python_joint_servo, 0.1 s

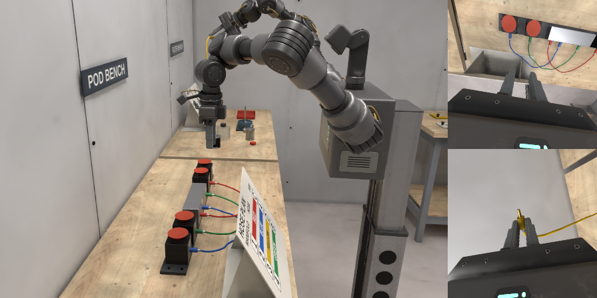R joints 154 42 -116 83 -75 0 49, 618 -430 649, 83 -17 -53, -51 15 -85, 13. L joints 141 31 -128 99 -77 40 -32, 507 295 376, 0 0 -100, -2 -100 0, 28. Torso joints 829. Base. Camera 323 1368 733, 13 -94 -33, -99 -13 0
right.servo_j([2.696, 0.733, -2.025, 1.440, -1.317, 0.008, 0.855])
right.gripper.move(0.013)
left.servo_j([2.460, 0.535, -2.227, 1.734, -1.336, 0.705, -0.563])
left.gripper.move(0.028)
torso.move(0.829)
base.move(0.000, 0.000, 0.000)

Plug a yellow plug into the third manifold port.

right.gripper.move(0.000)
